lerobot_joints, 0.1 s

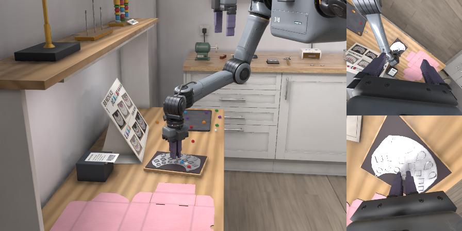R joints 17 0 -17 66 -30 -81 -62, 487 -108 52, 0 0 -100, -95 -30 0, 13. L joints 134 3 -100 113 -63 37 -155, 315 -57 539, 0 0 -100, 0 100 0, 94. Torso joints 616. Base. Camera 917 1258 709, -28 -90 -32, -95 30 -1
{"right_j1.pos": 16.9, "right_j2.pos": -0.3, "right_j3.pos": -17.1, "right_j4.pos": 65.7, "right_j5.pos": -29.7, "right_j6.pos": -81.0, "right_j7.pos": -61.8, "right_grip.pos": 13, "left_j1.pos": 134.5, "left_j2.pos": 3.4, "left_j3.pos": -100.4, "left_j4.pos": 113.5, "left_j5.pos": -63.1, "left_j6.pos": 37.3, "left_j7.pos": -155.0, "left_grip.pos": 100, "t1.pos": 616.3, "forward.pos": 0.0, "left.pos": 0.0, "turn_left.pos": 0.0}

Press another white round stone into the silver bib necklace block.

{"right_j1.pos": 17.0, "right_j2.pos": -0.4, "right_j3.pos": -17.1, "right_j4.pos": 65.6, "right_j5.pos": -29.6, "right_j6.pos": -80.9, "right_j7.pos": -61.8, "right_grip.pos": 0, "left_j1.pos": 134.5, "left_j2.pos": 3.4, "left_j3.pos": -100.4, "left_j4.pos": 113.4, "left_j5.pos": -63.1, "left_j6.pos": 37.4, "left_j7.pos": -155.0, "left_grip.pos": 100, "t1.pos": 616.3, "forward.pos": 0.1, "left.pos": 0.2, "turn_left.pos": 0.0}
